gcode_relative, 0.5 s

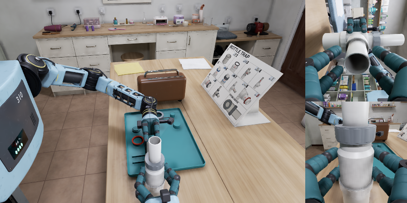R 452 -82 140, -2 100 0, 100 2 -1, 46, tips 19 -32 130, 19 31 131, -19 31 131, -19 -32 131. L 461 31 137, -7 -100 0, -5 0 100, 46, tips 19 32 131, 19 -30 131, -19 -29 130, -19 30 130. Base. Camera 398 -419 608, 12 83 -55, 99 -15 -1

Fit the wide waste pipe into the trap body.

T1 G91 G1 X0.1 Y0.5 Z0.0 A0.0 B0.0 C0.0 S31.8
T2 G91 G1 X-1.3 Y40.4 Z-4.9 A16.3 B1.0 C0.4 S53.8
T2 M100 (thumb) 0.4 -4.4 0.3
T2 M100 (index) 0.0 1.7 0.2
T2 M100 (middle) 0.0 2.3 0.7
T2 M100 (ring) 0.0 -4.2 1.2
